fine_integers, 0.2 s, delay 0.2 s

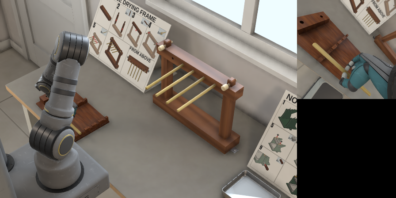R 249 266 46, -34 1 -94, 94 -10 -34, 1, tips 15 28 90, 16 46 92, 5 37 54. Base. Camera -356 -891 1280, 49 56 -67, 74 -67 -2
24944,26637,4556,-21319,-19320,3636,126,1452,2796,9016,1553,4621,9174,501,3742,5430,0,0,0

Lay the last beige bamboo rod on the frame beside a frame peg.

26485,25516,7626,-22899,-17971,3404,0,1479,3084,8914,1601,4289,9017,500,3745,5421,-4,-10,0
